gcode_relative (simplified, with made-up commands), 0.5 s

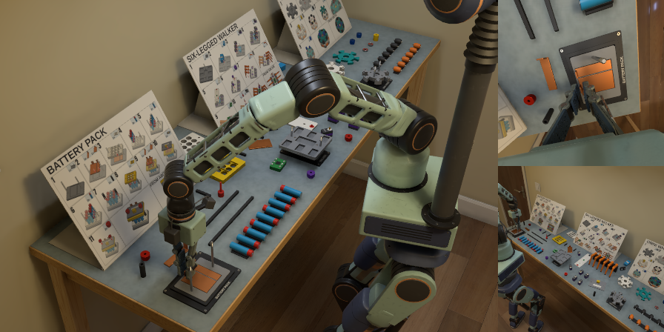R 492 323 34, 0 0 -100, -96 27 0, 12. Base. Camera 72 1303 1173, 20 -76 -61, -96 -26 1

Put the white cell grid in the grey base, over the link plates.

G91 G1 X-0.8 Y0.0 Z49.3
